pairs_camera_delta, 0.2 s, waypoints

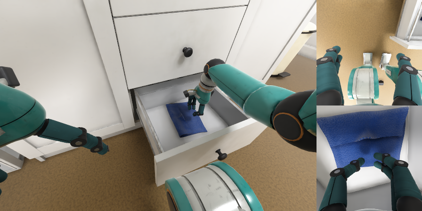R 171 23 635, -11 63 76, -19 -77 61, 20, tips 0 -19 145, 12 18 147, -12 18 147. L -166 92 204, 0 70 72, 93 -26 26, 126, tips 0 75 145, 12 -74 147, -12 -74 147. Camera 626, 0 -70 -72

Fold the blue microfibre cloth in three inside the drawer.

R: position x=+4 y=-1 z=+2 rotation rx=-1.9 ry=+15.4 rz=+15.1 thumb thumb_x=+0 thumb_y=+0 thumb_z=+0 index index_x=+0 index_y=+0 index_z=+0 middle middle_x=+0 middle_y=+1 middle_z=+0 | L: position x=+0 y=+0 z=+0
